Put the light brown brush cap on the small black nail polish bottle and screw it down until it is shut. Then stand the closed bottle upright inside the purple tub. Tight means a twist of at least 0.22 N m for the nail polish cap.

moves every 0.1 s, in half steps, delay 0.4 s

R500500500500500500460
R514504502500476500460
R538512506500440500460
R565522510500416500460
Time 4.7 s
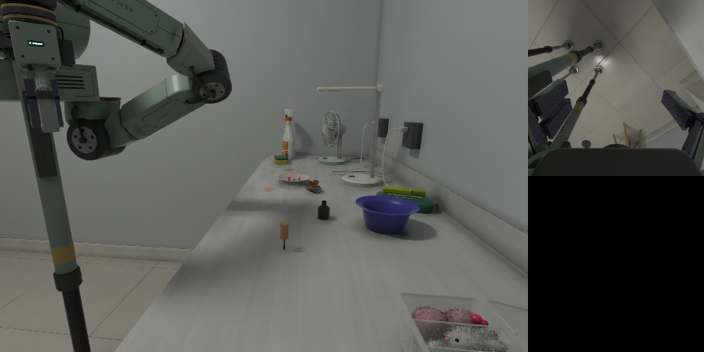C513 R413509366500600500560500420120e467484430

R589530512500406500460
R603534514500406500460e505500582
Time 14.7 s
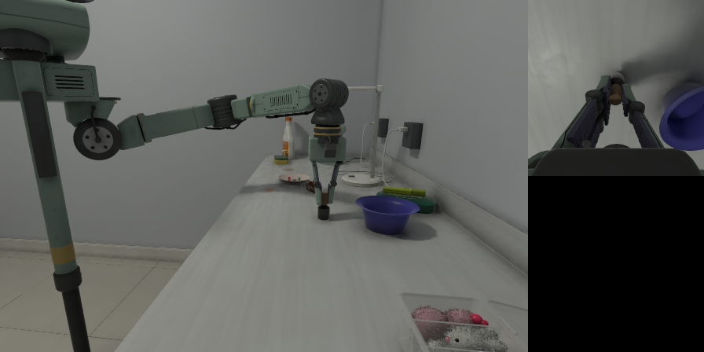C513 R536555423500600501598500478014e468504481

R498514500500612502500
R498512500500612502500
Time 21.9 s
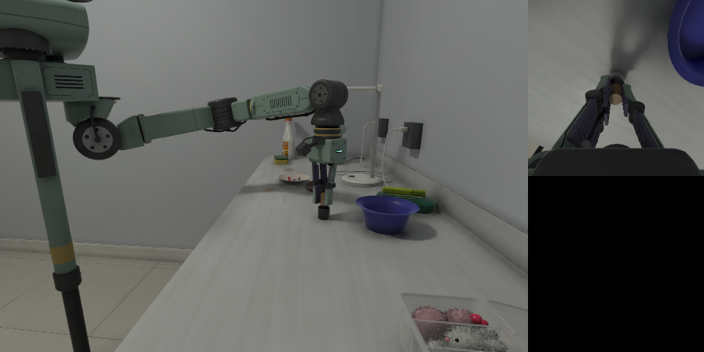C513 R536556423500600500542500409014e469506482

R500544502499528504500
R500546502501536504500
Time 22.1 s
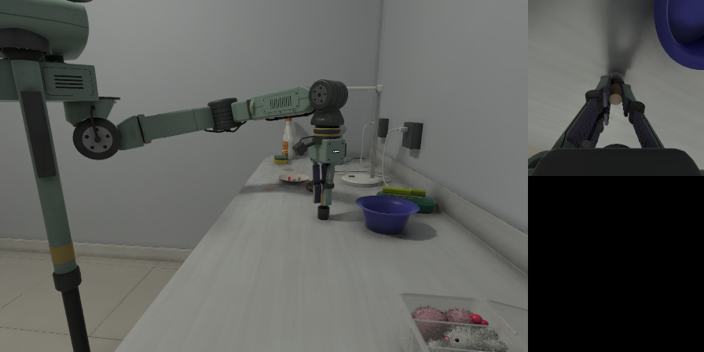C513 R536556423500600500532500405014e469507482

R500548502502536502500
R501548504502536502500
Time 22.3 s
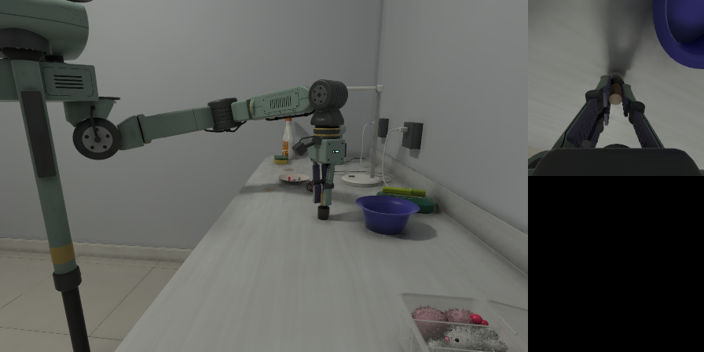C513 R536556423501600500531500405014e469506482

R501550504499534504500
R501550504501522504500
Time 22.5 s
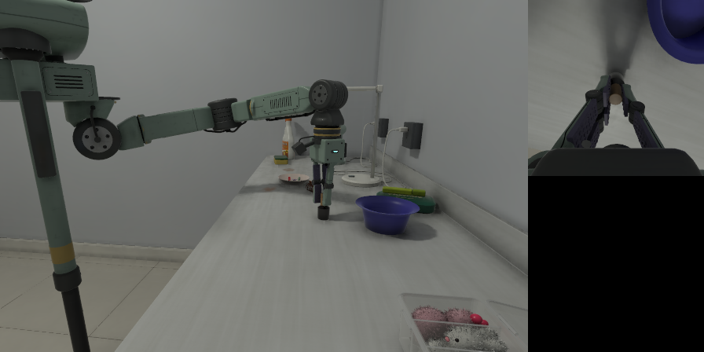C513 R536556423500600499523499403014e469507482

hold
hold
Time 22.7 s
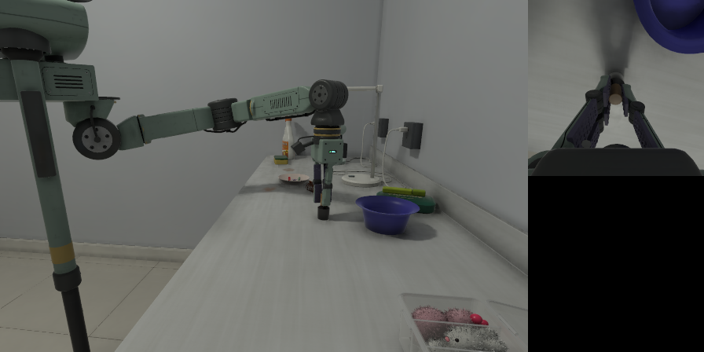C513 R536556422500600500511500401014e469507482

R501550504502516502500
R501552504502528502500
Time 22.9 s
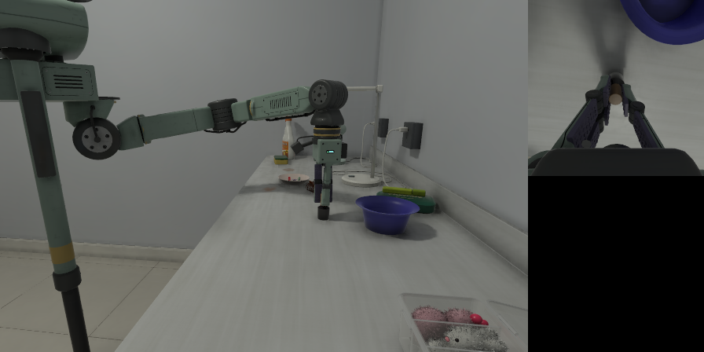C513 R536556423500600499498499400014e469507482

R501552504501534504500
R501552504501532504500
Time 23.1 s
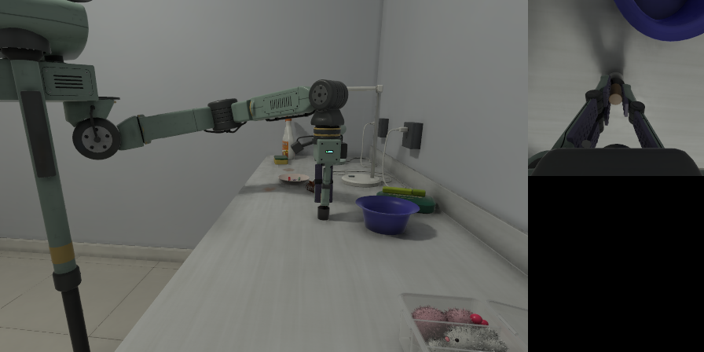C513 R536556422500600500495500400014e469507481

R501552504502522502500
hold
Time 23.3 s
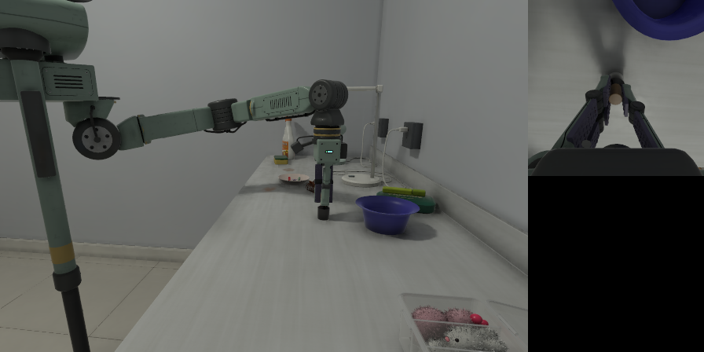C513 R536556422500600500491500400014e469507482

hold
R501524504
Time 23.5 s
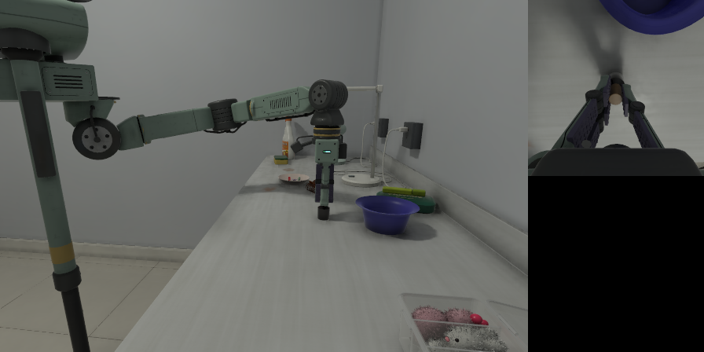C513 R536556422500600500480500402014e469507481

R501498504500502502500
R501476504500500500500
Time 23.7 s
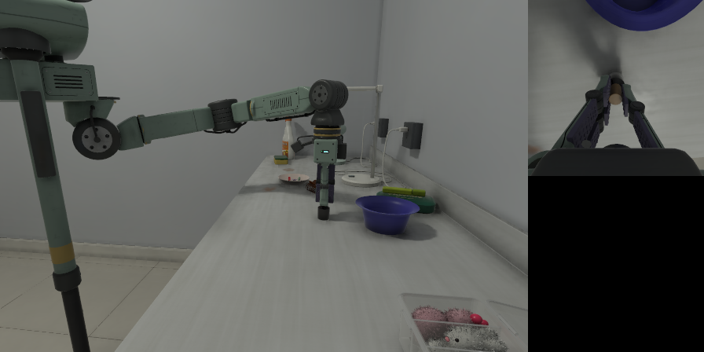C513 R536556422500600500472500404014e469507481

R499454504500496498500
R500430498498486498500
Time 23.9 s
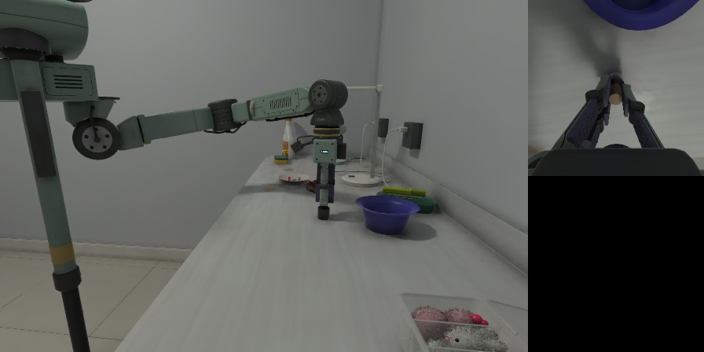C513 R536556422501600500471500404014e469507482

R507420495498474498500
R529424484498470498500
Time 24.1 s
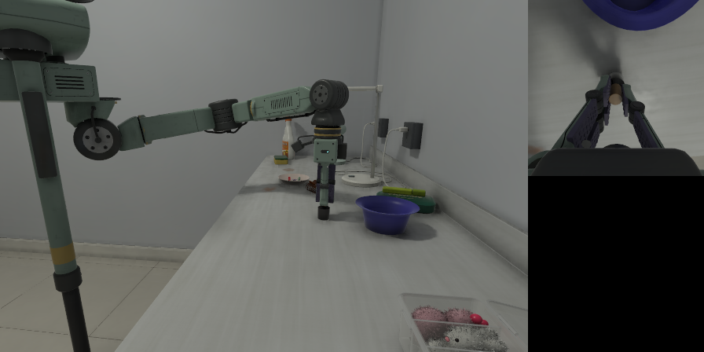C513 R536556423499600500471500404014e469507482

R552440468497468495500
R570470456497468495500
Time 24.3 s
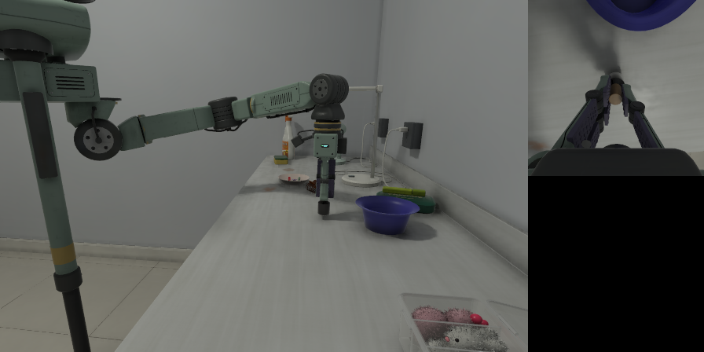C513 R536551423500600500472500404014e469505482

R580490454499468494500
R574502457499470494500
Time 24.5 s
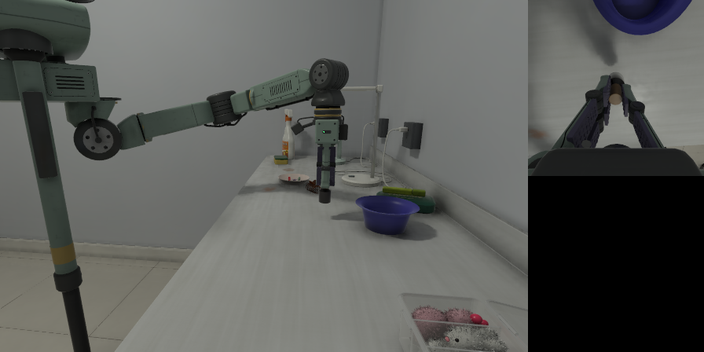C513 R537543423501600499480499402014e468500480

R563506463499470492500
R547506473499468492500
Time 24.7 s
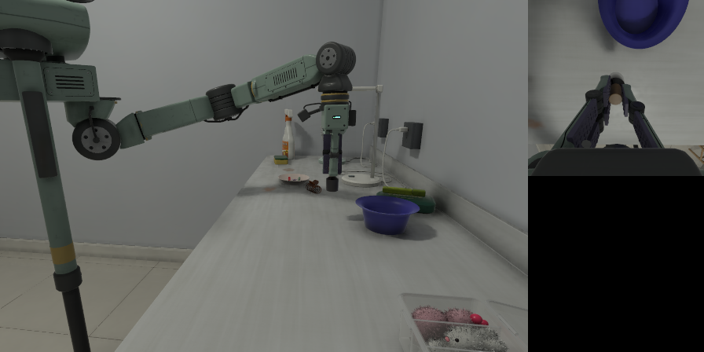C513 R542536420502600498492498400014e470497473

R536504479501470494500
R520502491501482496500
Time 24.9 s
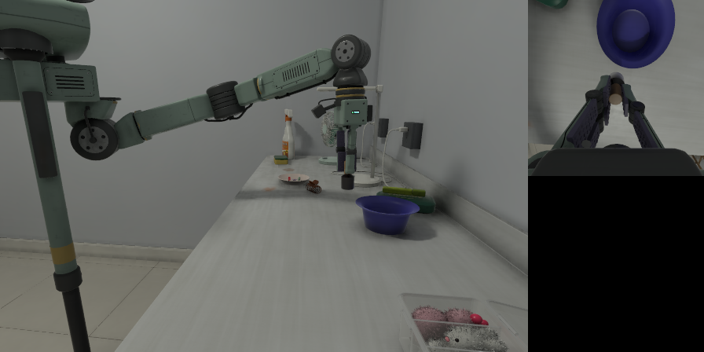C513 R550534415503600497504497400014e472496460

hold
hold
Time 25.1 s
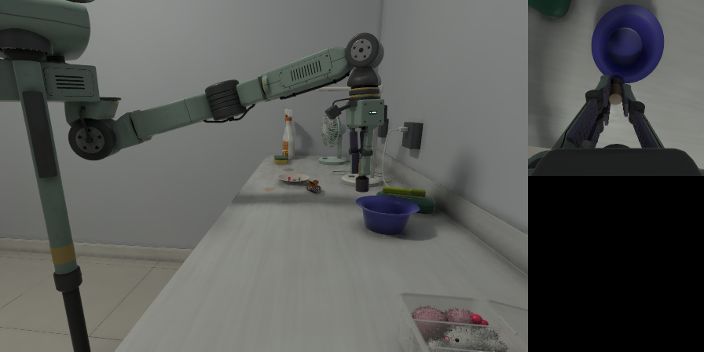C513 R557535411505600497514496401014e473497448

hold
hold
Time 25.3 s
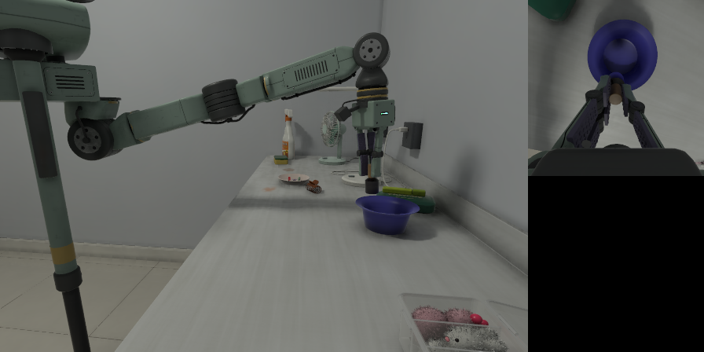C513 R560535409507600497525496403014e473497438

R506522499
R512544498
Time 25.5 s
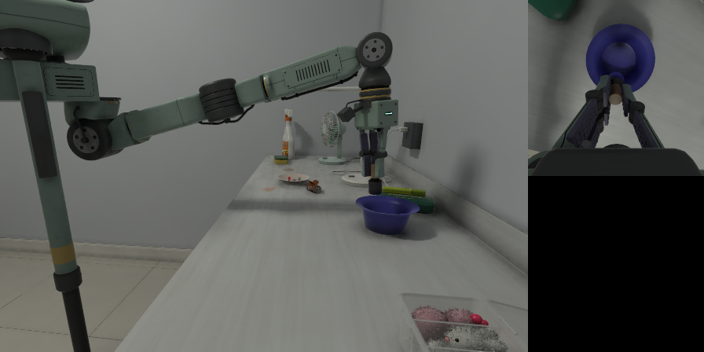C513 R561535408508600498528496404014e473497436

R517564497
R516568499500500498500
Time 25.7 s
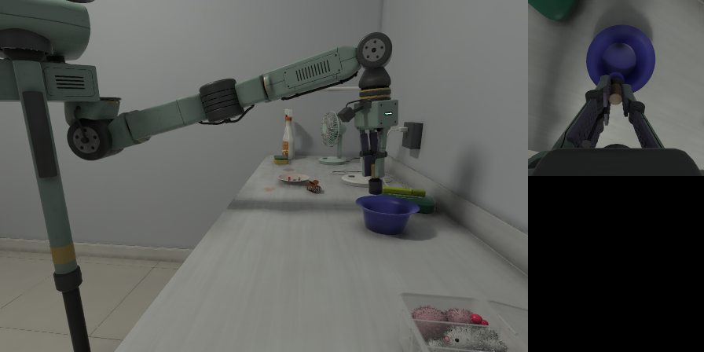C513 R561535409508600498528496404014e473497436

R514560498
R510546500
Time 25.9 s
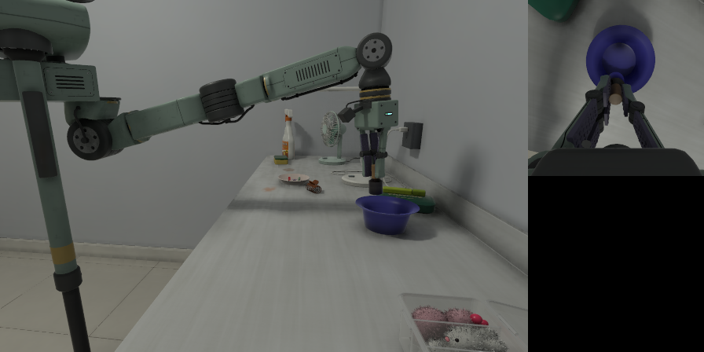C513 R562536408508600498528495404014e473498435

R507534497
R504522499
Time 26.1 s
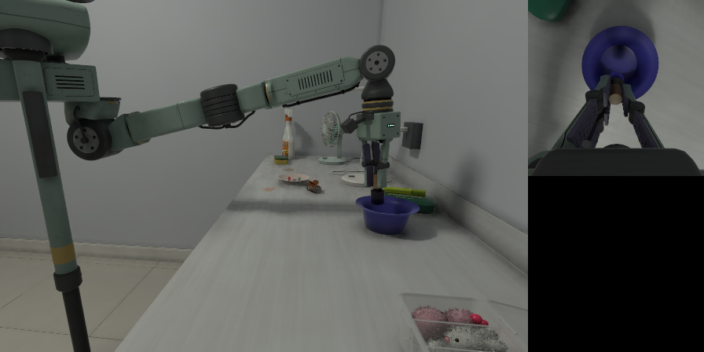C513 R563543408508600498528496404014e473501434

R502510498
R502504500500500500525
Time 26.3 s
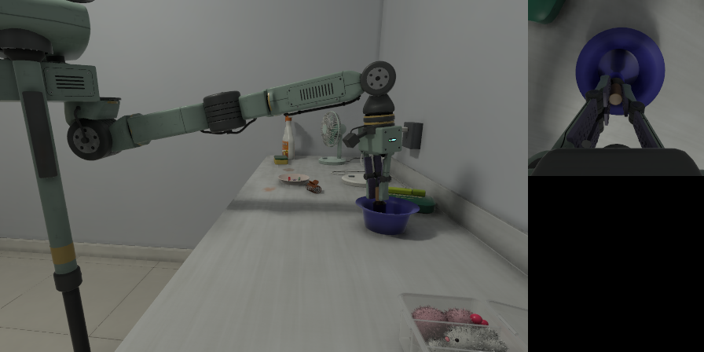C513 R565550408509600498528496404014e474504436

hold
hold
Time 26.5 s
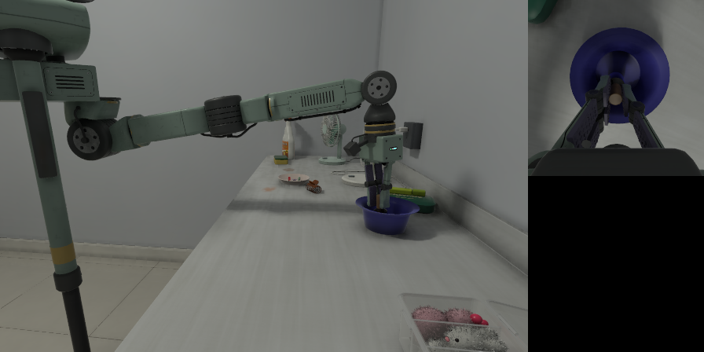C513 R566554408509600498528495404014e475506436

hold
hold
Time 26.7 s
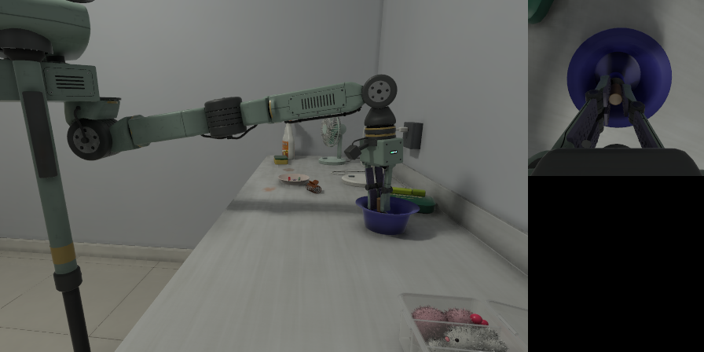C513 R566555408509600498528495404014e475507435

hold
hold
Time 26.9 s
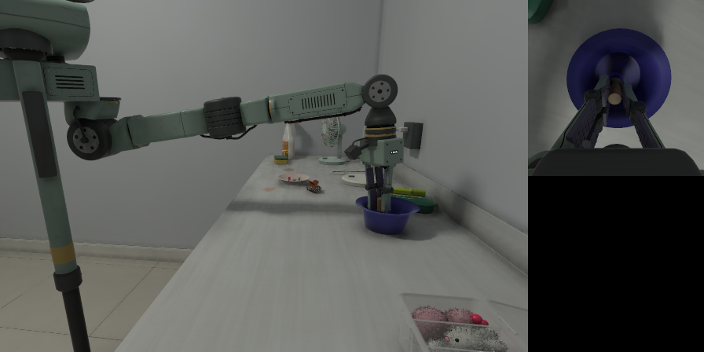C513 R566555408509600498528495404020e475507434

hold
R496480501
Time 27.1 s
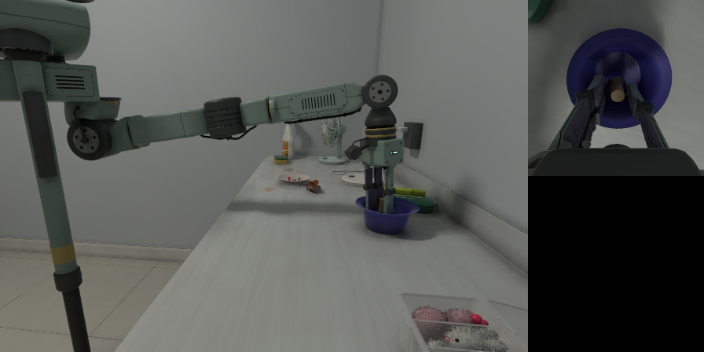C513 R566555408509600498528495404037e475507434

R491456503
R485430504
R479416503
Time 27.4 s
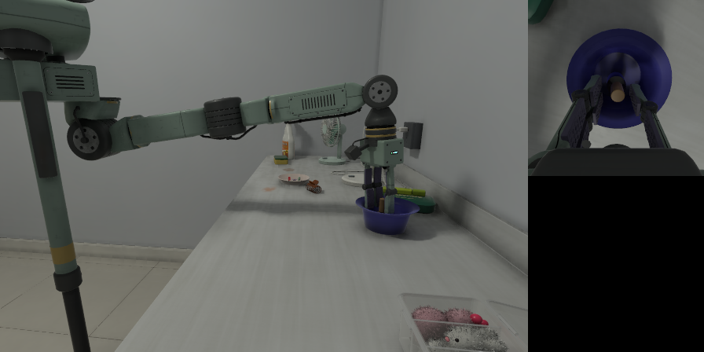C513 R566555408509600498528495404040e475507434

R477418504
R479424505
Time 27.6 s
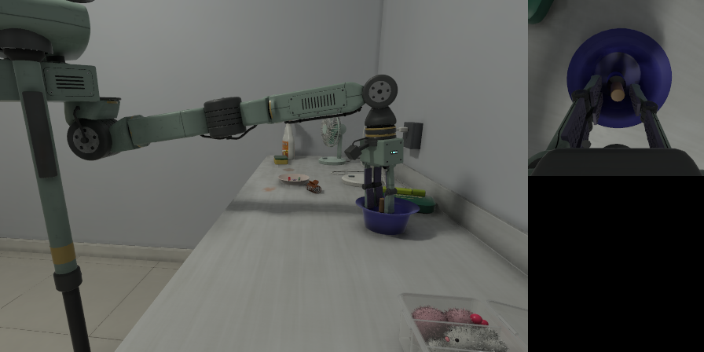C513 R566554408509600498528495404040e475507435

R483438503
R488454502
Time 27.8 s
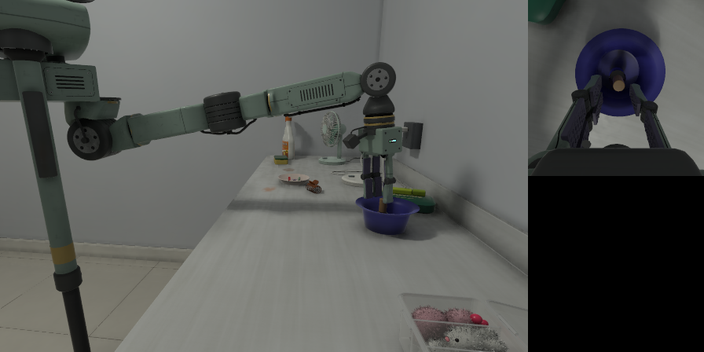C513 R564547408509600498528495404040e474503437

R492478501
R496492499
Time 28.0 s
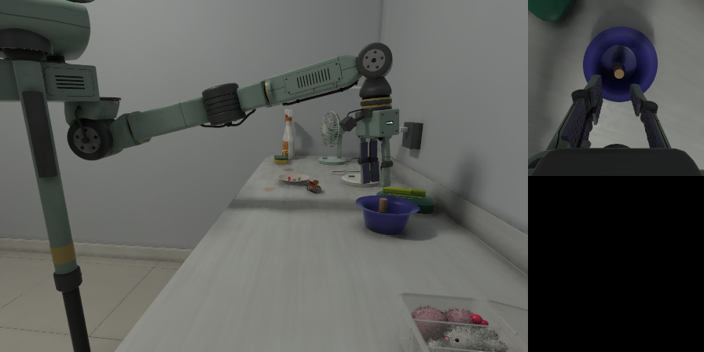C513 R562538409509600498528495404040e473498439

hold
R500500500
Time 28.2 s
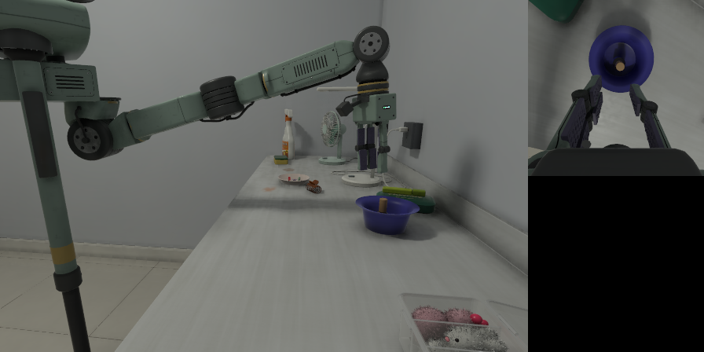C513 R560530409509600498528495404040e472495439

hold
hold
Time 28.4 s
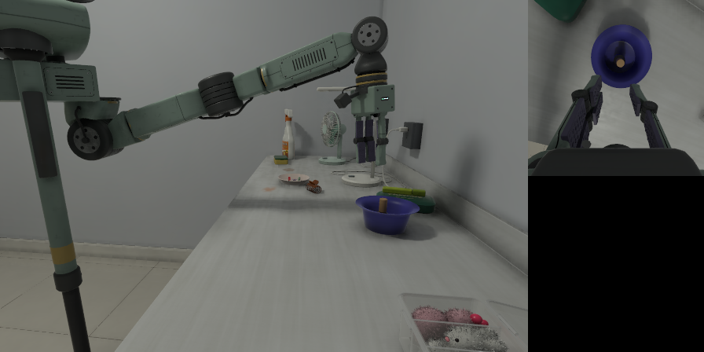C513 R559527409509600498528495404040e472493438

hold
hold
